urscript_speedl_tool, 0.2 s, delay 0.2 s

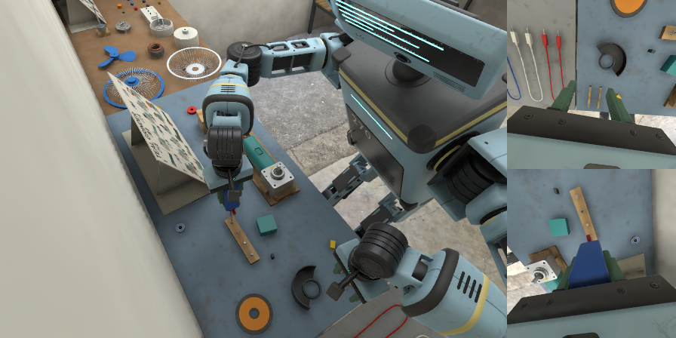R -45 679 411, 0 100 0, -91 0 -42, 42. L 231 695 190, 0 100 0, -40 0 92, 56. Base. Camera 861, 2 81 59, 100 -3 0

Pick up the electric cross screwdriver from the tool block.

speedl(in_tool([0.000, 0.000, 0.000, 0.00, 0.00, 0.00]), a=5) # right
rq_move(181) # right
speedl(in_tool([0.000, 0.000, 0.000, 0.00, 0.00, 0.00]), a=5) # left
rq_move(125) # left
set_base([0.000, 0.000, 0.00])
